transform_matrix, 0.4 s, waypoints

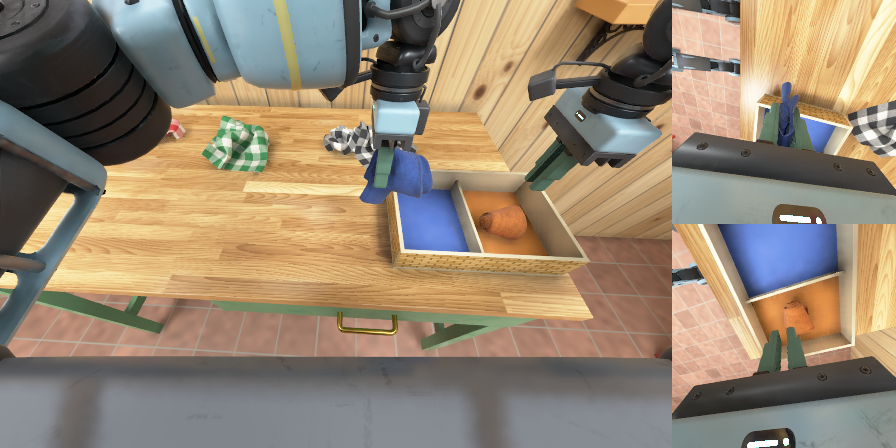R 477 -334 982, 0 0 -100, 99 -11 0, 10. L 483 -74 984, -17 1 -98, 98 -9 -17, 14. Base. Head 0 55. Camera 205 -1 1242, 57 0 -82, 0 -100 0
right matrix: 0.107 0.994 -0.002 0.477 0.994 -0.107 -0.002 -0.334 -0.002 -0.002 -1.000 0.982; gripper: 0.010
left matrix: 0.089 0.981 -0.174 0.483 0.996 -0.088 0.012 -0.074 -0.004 -0.175 -0.985 0.984; gripper: 0.014
base: 0.000 0.000 0.000
head: 0.001 0.960

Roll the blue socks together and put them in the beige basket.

right matrix: 0.107 0.994 -0.002 0.477 0.994 -0.107 -0.003 -0.333 -0.003 -0.001 -1.000 0.982
left matrix: 0.088 0.981 -0.173 0.483 0.996 -0.088 0.011 -0.073 -0.005 -0.174 -0.985 0.984; gripper: 0.010
base: 0.000 -0.045 0.000
